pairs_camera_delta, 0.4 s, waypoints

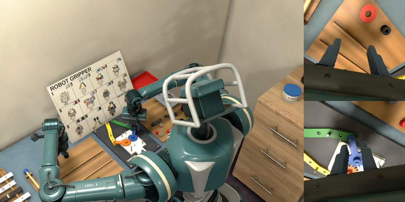R -82 127 1751, -1 68 73, 99 10 -7, 24. L -390 245 1540, -3 71 71, 30 -67 68, 52. Base. Camera 1386, 3 -70 -71

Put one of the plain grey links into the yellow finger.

R: position x=+76 y=-48 z=+20 rotation rx=-1.9 ry=+18.9 rz=+19.8 grip=+4 | L: position x=+0 y=+0 z=+0 | base forward=+0 left=+0 turn_left=+0.0
